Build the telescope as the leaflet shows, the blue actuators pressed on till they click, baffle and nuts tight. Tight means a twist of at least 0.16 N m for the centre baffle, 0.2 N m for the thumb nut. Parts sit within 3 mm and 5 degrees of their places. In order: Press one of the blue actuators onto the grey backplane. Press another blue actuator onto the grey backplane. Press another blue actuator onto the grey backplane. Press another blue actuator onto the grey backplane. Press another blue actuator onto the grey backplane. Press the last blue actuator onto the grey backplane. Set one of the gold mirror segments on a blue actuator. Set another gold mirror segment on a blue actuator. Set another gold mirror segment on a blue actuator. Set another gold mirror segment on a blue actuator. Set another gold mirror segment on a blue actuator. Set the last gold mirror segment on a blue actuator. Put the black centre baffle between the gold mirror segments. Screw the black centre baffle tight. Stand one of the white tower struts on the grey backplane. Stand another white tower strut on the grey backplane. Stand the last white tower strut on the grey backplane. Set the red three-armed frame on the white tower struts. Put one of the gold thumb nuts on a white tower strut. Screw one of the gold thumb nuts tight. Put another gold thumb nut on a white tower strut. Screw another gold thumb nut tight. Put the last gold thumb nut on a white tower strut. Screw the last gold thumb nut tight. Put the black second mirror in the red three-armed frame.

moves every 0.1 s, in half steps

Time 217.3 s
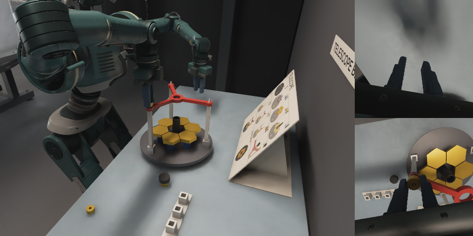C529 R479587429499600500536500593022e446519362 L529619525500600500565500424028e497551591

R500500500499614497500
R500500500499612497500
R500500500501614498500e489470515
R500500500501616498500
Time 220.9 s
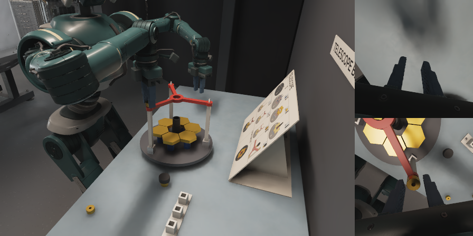C529 R479587429500600500558500419033e452539359 L529619525500600500565500424028e497551591

R500500500499394502500
R500500500497432501500
hold
R500500500500496500500
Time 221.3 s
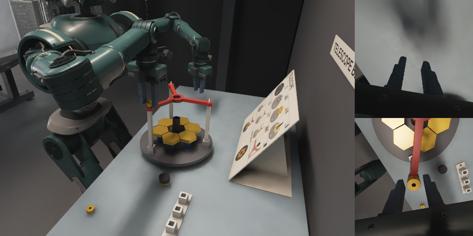C529 R480587429500600500586500448033e454541359 L529619525500600500565500424028e497551591

R498500499500500500467
hold
R500500500
hold
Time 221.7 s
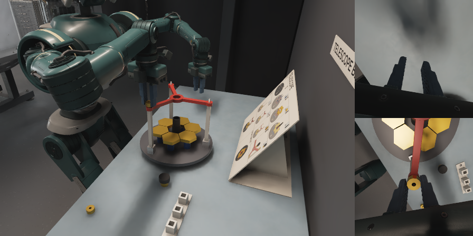C529 R479587429500600500586500449023e454541359 L529619525500600500565500424028e497551591

hold
hold
R500500500501546498500e495488497
R500500500501592498500
R500500500501610498500
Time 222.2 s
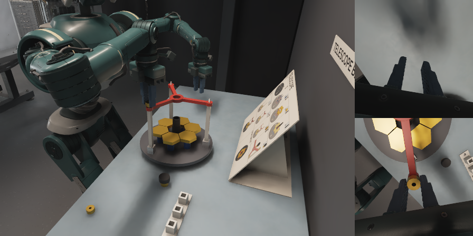C529 R479587429500600500572500431023e453540359 L529619525500600500565500424028e497551591

R502500501502612496500e492480498
R503500499502614496500
R501500498501614498500
R500500500501614498500e495480502
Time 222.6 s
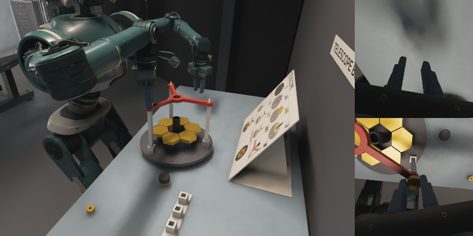C529 R479587429500600500490500401023e452536359 L529619525500600500565500424028e497551591

R500500500501614498500
R500500500502614496500
R500500500502614496500e493482501
R500500500502616496500
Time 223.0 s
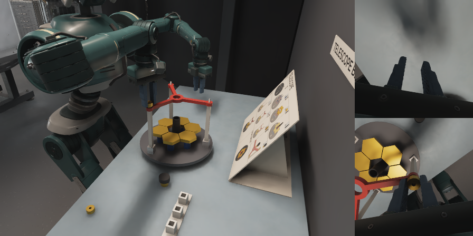C529 R479587429500600500427500432023e451532359 L529619525500600500565500424028e497551591

R502500501501616498500e494476504
R502500501501614498500
R502500501502614496500
R500500500502612496500e488478501
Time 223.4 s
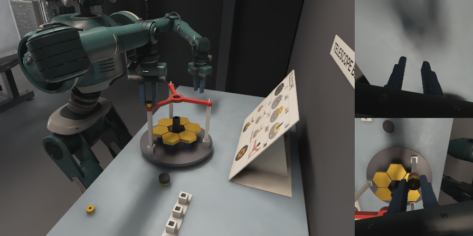C529 R479587429499600500402499518023e450528360 L529619525500600500565500424028e497551591

R501500498502612496500
R501500498500614496500
R501500498499614497500e492474507
R500500500499612497500
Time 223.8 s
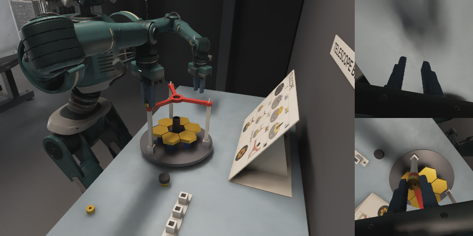C529 R479587429499600500446499584023e448524361 L529619525500600500565500424028e497551591

R500500500499614497500
R500500500499614497500e492472507
R501500498501614498500
R501500498501614498500
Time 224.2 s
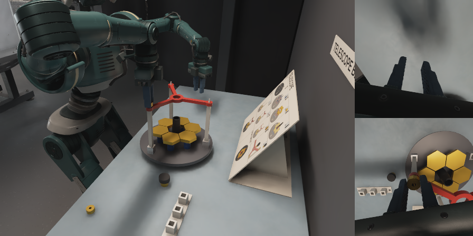C529 R479588429500600500525500597023e446518363 L529619525500600500565500424028e497551591

R500498500501614498500e491472511
R500498500501614498500
R502498501501614498500
R502498501501614498500e489470515
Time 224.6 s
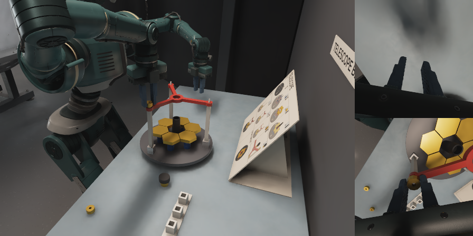C529 R479588429499600500588501547023e444513365 L529619525500600500565500424028e497551591

R502498501502604496510
R500498500502568496500
R500498500501528498500
hold
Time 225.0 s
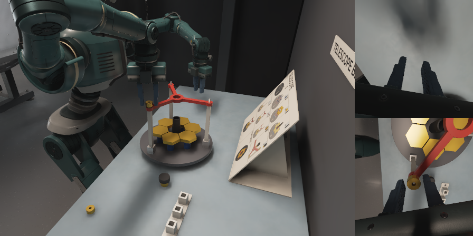C529 R479587429500600500600500498033e443509367 L529619525500600500565500424028e497551591

R500502500500492500500
R500502500500454500500
R500500500499414502500
R500500500497392501500e509524489
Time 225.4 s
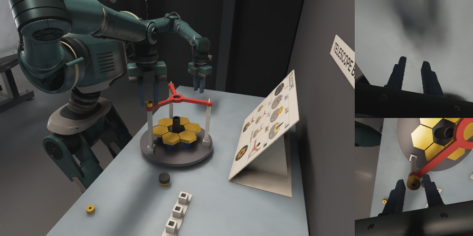C529 R479587429500600500596500529033e444512365 L529619525500600500565500424028e497551591

R500500500497390501500
R500500500497390501500
R500500500499388502500
R500502500499388502500e507522490
